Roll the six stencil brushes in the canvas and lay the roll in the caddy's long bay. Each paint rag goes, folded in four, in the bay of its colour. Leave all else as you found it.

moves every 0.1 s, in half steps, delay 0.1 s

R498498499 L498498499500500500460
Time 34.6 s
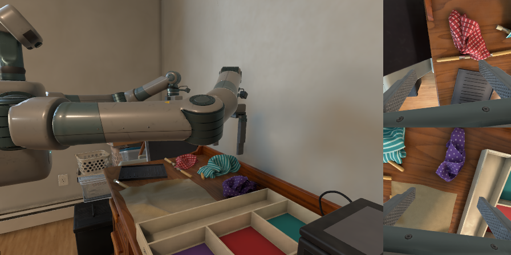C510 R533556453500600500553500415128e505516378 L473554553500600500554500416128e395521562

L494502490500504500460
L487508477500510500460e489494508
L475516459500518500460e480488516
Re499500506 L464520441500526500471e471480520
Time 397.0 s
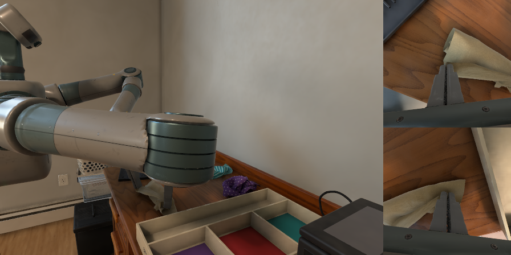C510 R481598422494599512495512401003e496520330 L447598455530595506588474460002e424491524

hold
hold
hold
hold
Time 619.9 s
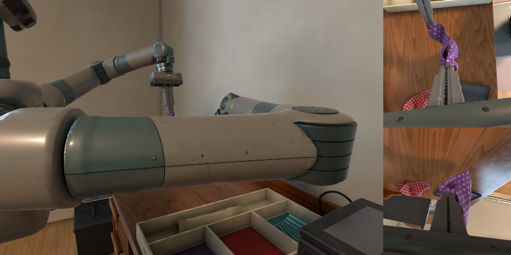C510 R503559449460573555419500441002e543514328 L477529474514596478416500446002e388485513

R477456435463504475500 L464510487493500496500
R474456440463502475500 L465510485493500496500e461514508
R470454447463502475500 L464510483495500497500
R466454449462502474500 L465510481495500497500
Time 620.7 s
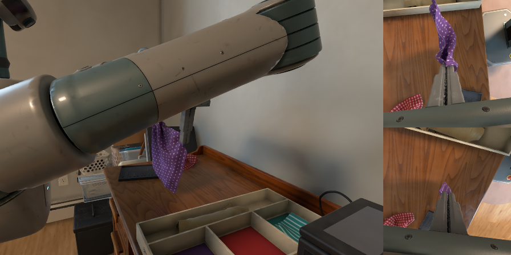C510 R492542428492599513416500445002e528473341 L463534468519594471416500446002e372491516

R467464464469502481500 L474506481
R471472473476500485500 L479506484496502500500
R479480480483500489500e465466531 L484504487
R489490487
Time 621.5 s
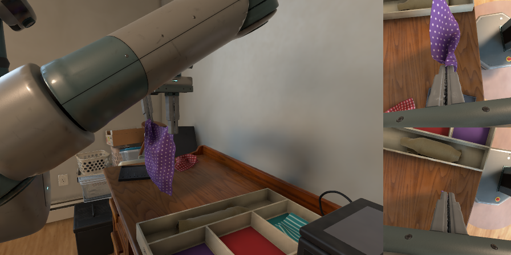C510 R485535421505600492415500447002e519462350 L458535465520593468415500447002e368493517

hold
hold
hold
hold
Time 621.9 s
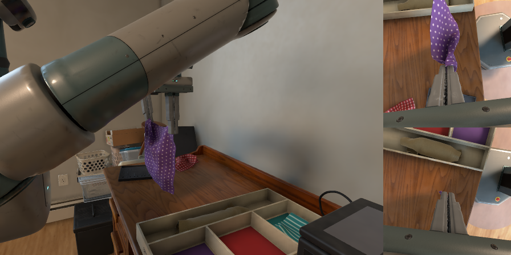C510 R485535421505600492415500447002e519462350 L458535465520593468415500447002e368493517

L500498496
hold
hold
hold
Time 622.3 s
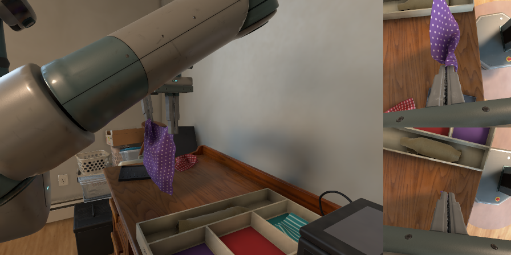C510 R485535421505600492415500447002e519462350 L458535465520593468415500447002e368493517

hold
hold
hold
hold
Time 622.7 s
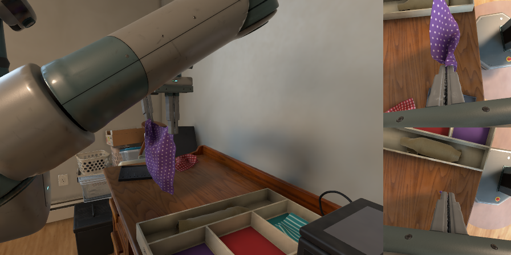C510 R485535421505600492415500447002e519462350 L458535465520593468415500447002e368493517

hold
hold
hold
hold
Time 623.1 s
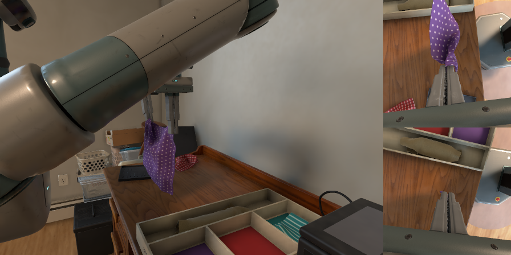C510 R485535421505600492415500447002e519462350 L458535465520593468415500447002e368493517

hold
hold
hold
hold
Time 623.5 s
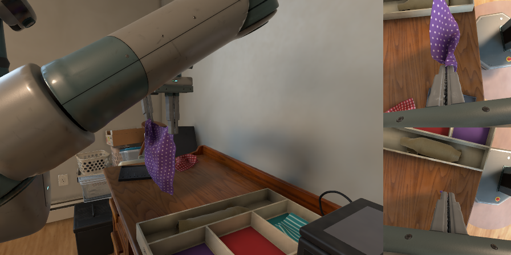C510 R485535421505600492415500447002e519462350 L458535465520593468415500447002e368493517

hold
hold
hold
hold
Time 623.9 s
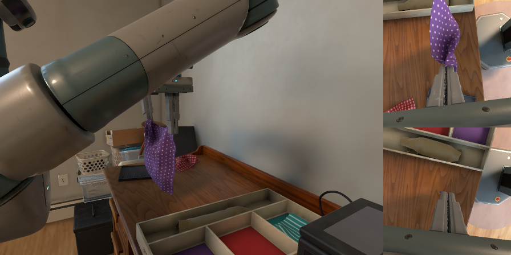C510 R485535421505600492415500447002e519462350 L458535465520593468415500447002e368493517

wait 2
R501494503498500499500 L503508499496498495500
R501490510 L508520502490498492500
R501484519496500498500 L514534508482500488500
R504480525497500496500 L519546511475500484500
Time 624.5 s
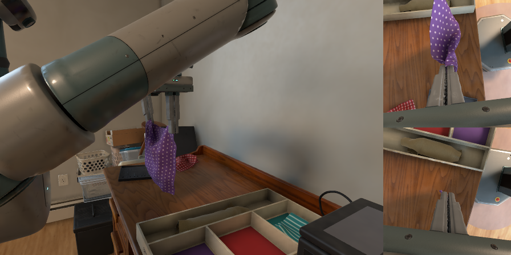C510 R486535422505600492415500447002e518462351 L459537465522591466416500446002e367495517

R507476529496500495500 L523556512468500480500e458560506
R508472532496500495500 L527560513465498476500
R510470533496500495500 L535562508465498476500
R510472535494500494500 L540564497465498476500
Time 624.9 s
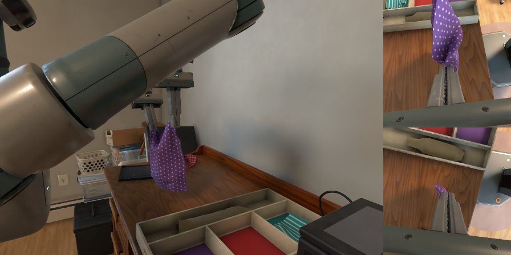C510 R487530429507599488415500447002e513461358 L464548468533578447415500447002e358509518

R512474536494500494500 L547564485465500476500
R514476537494500494500 L551564478463498475500
R512476536494500494500 L551558473463498475500
R512474536494500494500 L549550470463498475500
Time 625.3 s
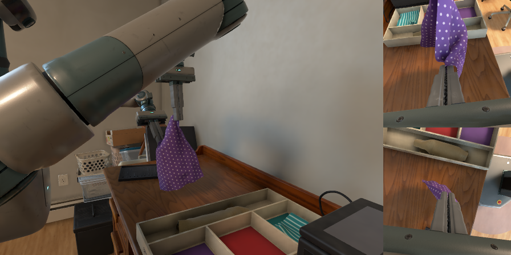C510 R489526435510598485415500447002e509460364 L472559466542561433415500447002e358517519

R510476533492500493500 L544542469467500477500
R507480529492500493500 L542534468471498482500
R504486523e464500540 L534526471478498486500
R503490515496500498500e468494526 L525516475483498489500
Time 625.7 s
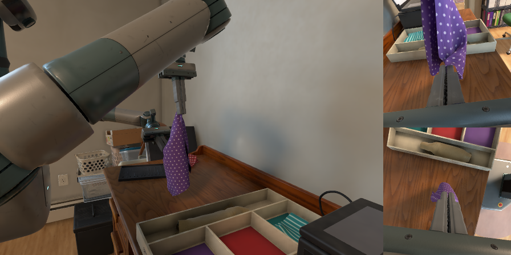C510 R491521443513597479415500447002e501461374 L481568461550537422415500447002e364531519

R502492505 L511508483
hold
R499496497501500498500
hold
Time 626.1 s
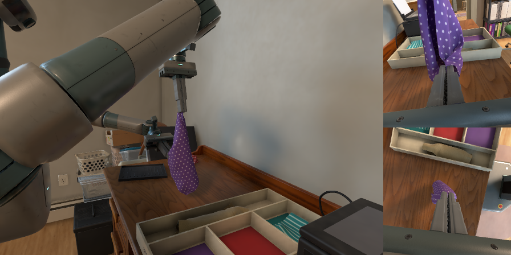C510 R491520444514597478415500447002e498459375 L483570458551531420416501446002e365534519

hold
L499498497500500500540
L499498497500500500540
L499498497500500500532
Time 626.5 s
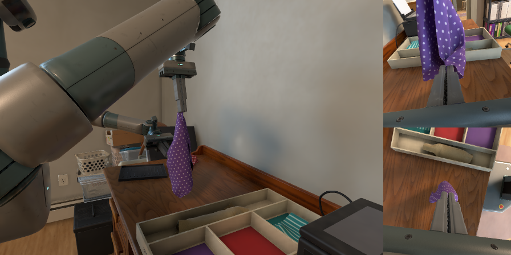C510 R492520444514596478415500447002e498459375 L483570458551531420416501446013e365534519

hold
hold
hold
hold
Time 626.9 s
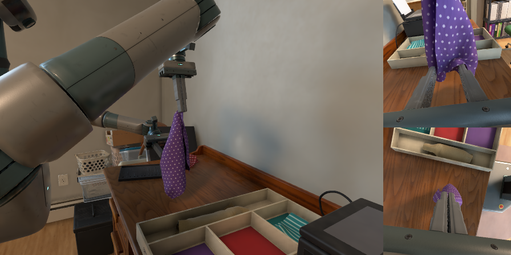C510 R492520444514597478415500447002e498459375 L483570458551531420416500446045e365534519

hold
hold
hold
hold
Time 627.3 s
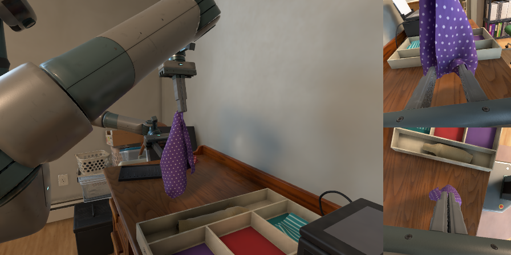C510 R492520444514597478415500447002e498459375 L483570458551531420416500446045e365534519

hold
hold
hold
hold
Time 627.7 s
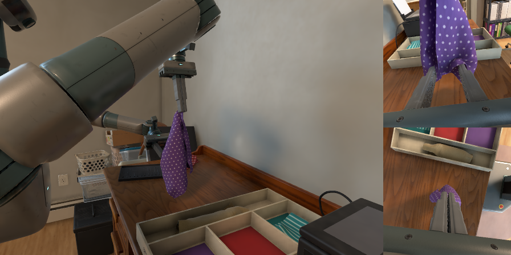C510 R492520444514597478415500447002e498459375 L483570458551531420416500446045e365534519

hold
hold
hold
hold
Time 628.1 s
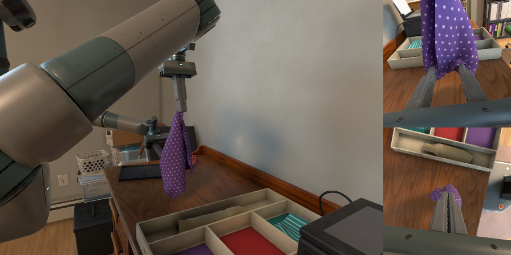C510 R492520444514597478415500447002e498459375 L483570458551531420416500446045e365534519

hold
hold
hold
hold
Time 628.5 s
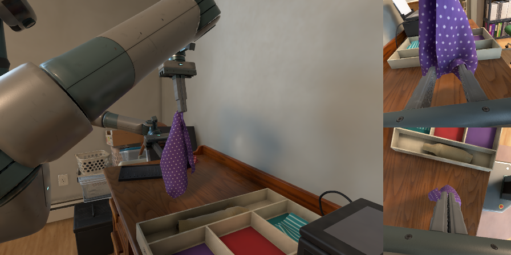C510 R492520444514597478415500447002e498459375 L483570458551531420416500446045e365534519

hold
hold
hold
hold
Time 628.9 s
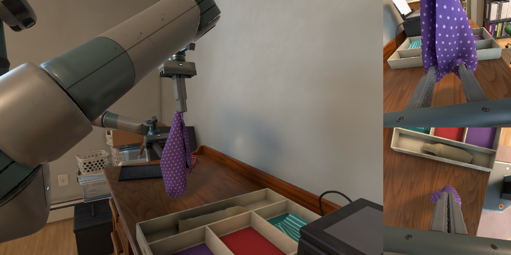C510 R492520444514597478415500447002e498459375 L483570458551531420416500446045e365534519

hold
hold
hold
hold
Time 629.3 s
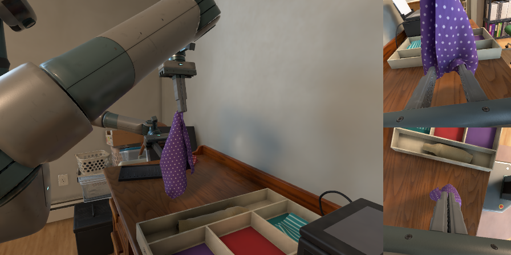C510 R492520444514597478415500447002e498459375 L483570458551531420416500446045e365534519

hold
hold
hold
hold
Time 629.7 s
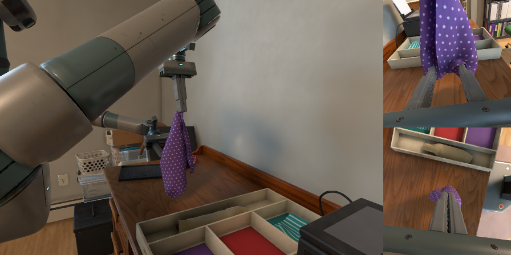C510 R492520444514597478415500447002e498459375 L483570458551531420416500446045e365534519

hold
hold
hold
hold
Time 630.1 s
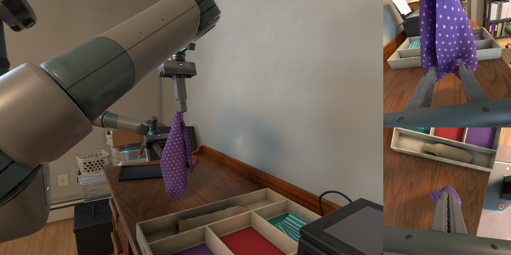C510 R492520444514597478415500447002e498459375 L483570458551531420416500446045e365534519

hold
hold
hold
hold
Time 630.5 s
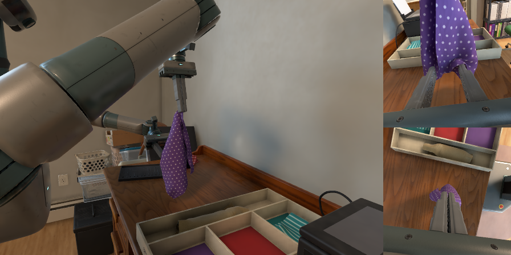C510 R492520444514597478415500447002e498459375 L483570458551531420416500446045e365534519

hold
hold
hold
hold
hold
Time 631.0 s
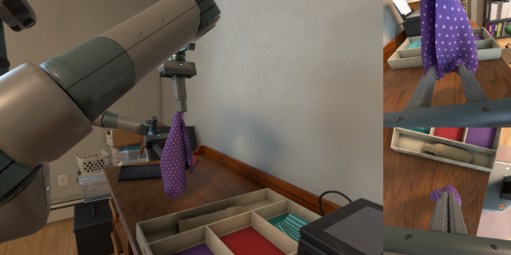C510 R492520444514597478415500447002e498459375 L483570458551531420416500446045e365534519

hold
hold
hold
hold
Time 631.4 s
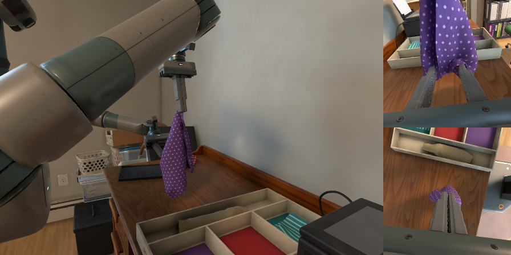C510 R492520444514597478415500447002e498459375 L483570458551531420416500446045e365534519

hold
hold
L495506513500500500495e497520496
L490512531e489530494
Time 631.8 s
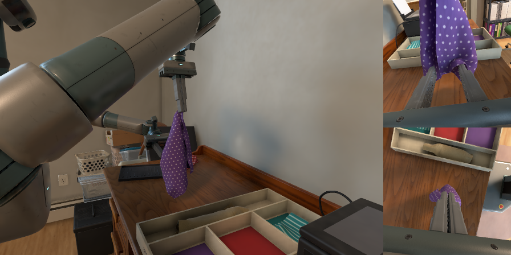C510 R492520444514597478415500447002e498459375 L483570458551531420416500446045e365534519

L487518545e488534493
L485518544500502500500e489528494
L491510529e497520496
L496504511
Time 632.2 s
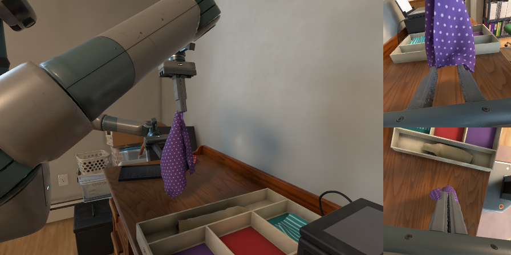C510 R491520444514597478415500447002e498459375 L481573466551531420415500447040e362539518

hold
L499498497
hold
hold
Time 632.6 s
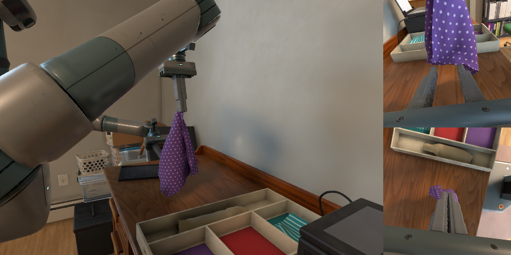C510 R492520444514597478415500447002e498459375 L481573467550531419415500447040e362540518

hold
hold
hold
hold
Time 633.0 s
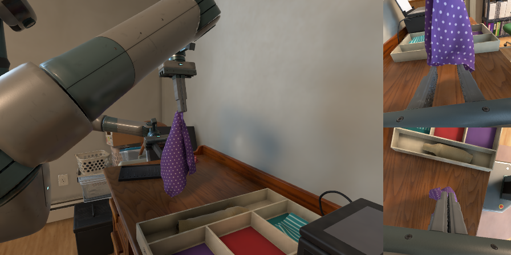C510 R492520444514597478415500447002e498459375 L481573467551531419415500447040e362540518

hold
hold
hold
hold
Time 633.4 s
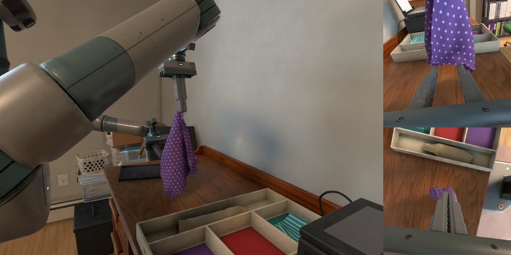C510 R492520444514597478415500447002e498459375 L481573467551531419415500447040e362540518

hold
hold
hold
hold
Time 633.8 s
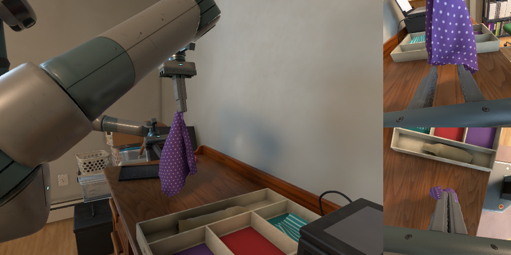C510 R492520444514597478415500447002e498459375 L481573467551531419415500447040e362540518

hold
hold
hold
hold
